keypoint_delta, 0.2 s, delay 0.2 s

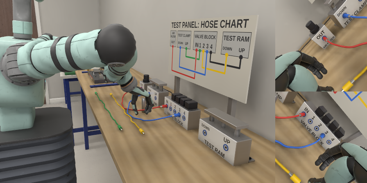R 15 316 823, 0 100 0, 94 0 33, 26, tips 13 20 104, 20 58 105, 5 58 105. L -171 318 1350, 1 100 0, -94 0 -33, 26, tips 12 -20 105, 20 -59 105, 5 -58 105. Base. Camera 411, 0 27 96, 100 0 0

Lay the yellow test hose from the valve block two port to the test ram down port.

R504504503494499498503499501t500500500i500500500m500500500 L503504502500500498500501498t499501500i500500500m501499500 B500500500
